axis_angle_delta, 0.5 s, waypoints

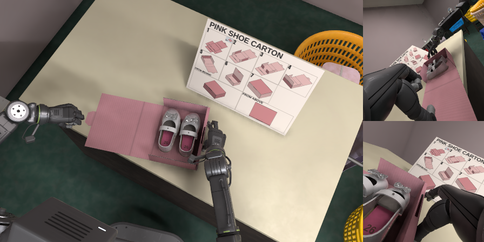R 543 -179 49, 29 25 -92, 96 -6 28, 81, tips 13 -10 103, 20 89 104, 5 90 106, -8 34 56, -18 33 50. L 455 245 152, 14 -35 -93, -34 86 -37, 16, tips 13 -6 94, 17 -32 56, 5 -37 62, -8 -34 56, -18 -33 50. Base. Camera 120 -180 1281, 35 8 -93, 22 -97 0

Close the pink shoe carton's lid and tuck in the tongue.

right position: -0.7 -0.6 3.0; rotation: 0.42 -0.37 -0.83 2.1; gripper: 8.0; thumb: 0.1 -0.2 -0.1; index: 0.1 0.0 0.0; middle: 0.0 0.0 0.0; ring: 0.0 0.0 -0.1; little: -0.1 0.0 0.0
left position: -0.1 0.1 -3.6; rotation: -0.06 0.08 -0.99 0.5; gripper: 1.7; thumb: 0.0 0.0 0.0; index: 0.0 -0.3 -0.2; middle: 0.0 0.0 0.1; ring: 0.0 0.0 0.0; little: 0.0 0.0 0.1
